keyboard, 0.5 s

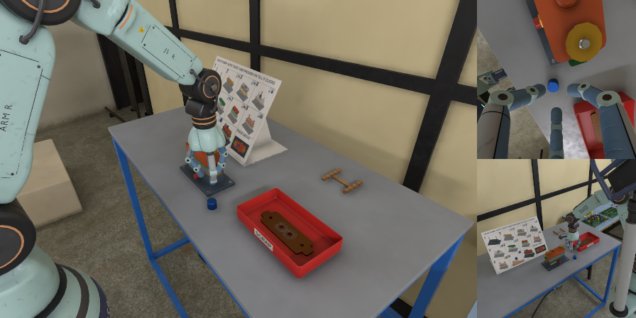R -95 470 674, 0 100 0, 97 0 -25, 37, tips 0 -26 146, 23 13 146, -24 14 146. Base. Camera 568, -2 53 85, 100 4 0

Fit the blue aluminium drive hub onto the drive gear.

> a1 f34 s22 q16
